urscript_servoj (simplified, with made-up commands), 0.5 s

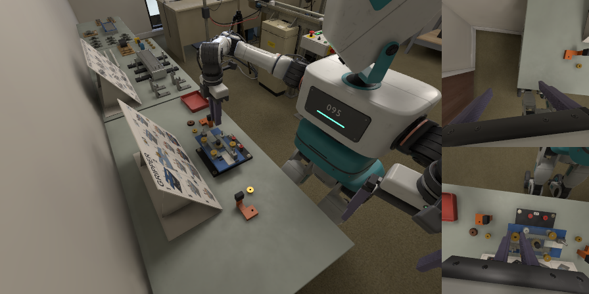R joints 114 64 -91 112 108 -105 -127, 390 -302 126, 0 -1 -100, 5 100 0, 23. L joints 136 62 -100 112 -58 110 -113, 346 293 207, 0 0 -100, 23 -97 0, 128. Torso joints 264. Base. Camera 684 266 651, -32 -60 -73, -85 52 -5
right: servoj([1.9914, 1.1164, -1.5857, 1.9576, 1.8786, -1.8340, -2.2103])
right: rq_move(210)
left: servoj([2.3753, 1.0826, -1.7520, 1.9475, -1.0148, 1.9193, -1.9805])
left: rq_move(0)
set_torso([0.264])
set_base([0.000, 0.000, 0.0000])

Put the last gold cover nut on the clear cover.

right: servoj([1.9223, 1.0444, -1.5187, 1.9937, 1.8825, -1.8119, -2.6902])
right: rq_move(254)
left: servoj([2.3765, 1.0819, -1.7511, 1.9465, -1.0133, 1.9203, -1.9801])
set_base([0.000, 0.000, 0.0001])
